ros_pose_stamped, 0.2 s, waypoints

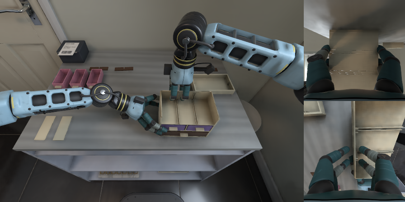R 457 -89 126, 0 0 -100, -100 4 0, 20, tips 19 -18 131, 19 18 131, -19 18 131, -19 -19 131. L 408 -35 61, -4 -88 -47, 100 -4 0, 104, tips 19 58 132, 19 -62 132, -19 -68 129, -19 64 131. Base. Head 0 53. Camera 128 0 517, 60 0 -80, 0 -100 0
right_pose: {position: {x: 0.4574, y: -0.0887, z: 0.1259}, orientation: {x: -0.693, y: 0.721, z: -0.001, w: 0.001}}
right_gripper: {position: 0.0203}
right_thumb: {thumb_x: 0.0186, thumb_y: -0.0183, thumb_z: 0.1311}
right_index: {index_x: 0.0186, index_y: 0.0182, index_z: 0.1313}
right_middle: {middle_x: -0.0186, middle_y: 0.0184, middle_z: 0.1310}
right_ring: {ring_x: -0.0186, ring_y: -0.0185, ring_z: 0.1311}
left_pose: {position: {x: 0.4080, y: -0.0346, z: 0.0610}, orientation: {x: 0.619, y: 0.594, z: -0.372, w: 0.356}}
left_gripper: {position: 0.1040}
left_thumb: {thumb_x: 0.0186, thumb_y: 0.0579, thumb_z: 0.1323}
left_index: {index_x: 0.0186, index_y: -0.0624, index_z: 0.1316}
left_middle: {middle_x: -0.0186, middle_y: -0.0682, middle_z: 0.1289}
left_ring: {ring_x: -0.0186, ring_y: 0.0638, ring_z: 0.1311}
base: {forward: 0.0000, left: 0.0000, turn_left: 0.000}
head: {pan: -0.001, tilt: 0.920}

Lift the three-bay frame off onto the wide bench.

right_pose: {position: {x: 0.4575, y: -0.0886, z: 0.1260}, orientation: {x: -0.693, y: 0.721, z: -0.001, w: 0.001}}
right_gripper: {position: 0.0106}
right_thumb: {thumb_x: 0.0186, thumb_y: -0.0133, thumb_z: 0.1311}
right_index: {index_x: 0.0186, index_y: 0.0122, index_z: 0.1313}
right_middle: {middle_x: -0.0186, middle_y: 0.0134, middle_z: 0.1310}
right_ring: {ring_x: -0.0186, ring_y: -0.0135, ring_z: 0.1311}
left_pose: {position: {x: 0.4081, y: -0.0348, z: 0.0609}, orientation: {x: 0.618, y: 0.594, z: -0.372, w: 0.356}}
left_gripper: {position: 0.0893}
left_thumb: {thumb_x: 0.0186, thumb_y: 0.0389, thumb_z: 0.1352}
left_index: {index_x: 0.0186, index_y: -0.0299, index_z: 0.1356}
left_middle: {middle_x: -0.0186, middle_y: -0.0461, middle_z: 0.1349}
left_ring: {ring_x: -0.0186, ring_y: 0.0407, ring_z: 0.1361}
base: {forward: -0.0001, left: 0.0001, turn_left: 0.000}
